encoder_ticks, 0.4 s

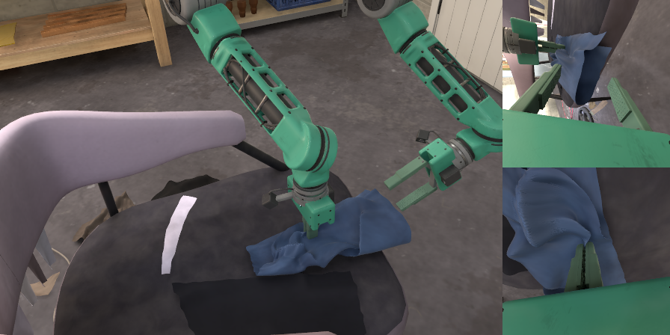R joints -34 44 5 17 161 76 84, 480 102 461, -1 4 -100, -95 -31 0, 2. L joints 37 4 37 19 92 -113 0, 413 301 492, 23 -85 -47, -12 45 -88, 84. Torso joints 108. Base. Camera 1064 -16 1171, -76 1 -65, 6 100 -7
1658,2546,2099,2242,3879,2918,3001,2,2470,2090,2466,2262,3097,760,2049,84,108,0,0,2048

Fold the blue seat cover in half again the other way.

1680,2443,2154,2350,3850,2998,2850,0,2470,2095,2460,2260,3095,763,2045,84,110,0,0,2048
